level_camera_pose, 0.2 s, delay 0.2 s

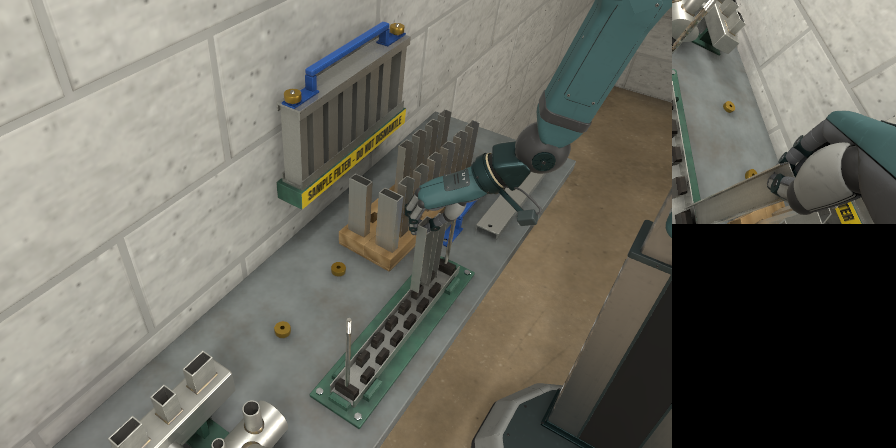R 157 661 719, -16 97 19, -99 -17 1, 0, tips 19 50 121, 19 64 126, 4 54 125. Base. Camera 844, 0 67 74, 100 0 0
R539665430484597519401483501000t500500500i500500500m500500500 B500500500

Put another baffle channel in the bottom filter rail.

R539666430484597519401483500000t498510495i500496499m500493496
